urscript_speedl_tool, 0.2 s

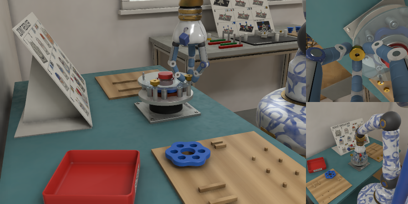R 90 250 844, -1 100 0, -71 -1 70, 20, tips 0 -18 146, 16 10 146, -15 9 146. Base. Camera 361, -1 36 93, 100 3 0

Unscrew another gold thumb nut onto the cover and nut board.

speedl(in_tool([0.000, 0.000, 0.000, 0.00, 0.01, -2.26]), a=5)
rq_move(246)
set_thumb([0.000, 0.000, 0.000])
set_index([0.000, 0.000, 0.000])
set_middle([0.000, 0.000, 0.000])
set_base([0.000, 0.000, 0.00])
